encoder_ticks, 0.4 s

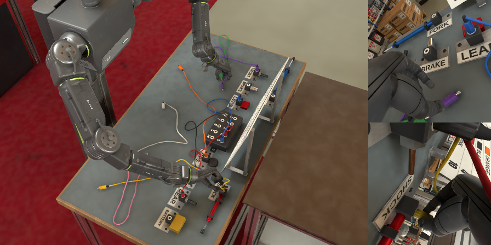R joints 54 34 -101 60 85 20 -81, 645 -180 45, 88 -13 -45, 15 99 0, 1, tips 13 30 105, 13 49 106, 5 38 53, -8 37 47, -18 35 43. L joints 64 66 -114 112 12 -59 113, 423 338 52, 0 0 -100, -89 -47 0, 13, tips 13 -22 105, 13 -57 105, 5 -37 62, -9 -34 55, -17 -33 50. Torso joints 792. Base. Camera 900 -897 1381, -31 55 -78, 89 46 -3
2666,2430,895,2735,3016,2278,1131,1,13,30,105,13,49,106,5,38,53,-8,37,47,-18,35,43,2779,2801,749,3320,2187,1371,3336,13,13,-22,105,13,-57,105,5,-37,62,-9,-34,55,-17,-33,50,792,0,0,2048

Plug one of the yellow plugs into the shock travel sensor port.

2666,2417,874,2703,2986,2292,1177,0,18,48,98,17,28,97,5,38,53,-8,37,47,-18,35,43,2780,2799,749,3318,2190,1371,3335,13,13,-21,104,12,-57,105,5,-37,62,-9,-34,55,-18,-33,49,791,0,0,2048
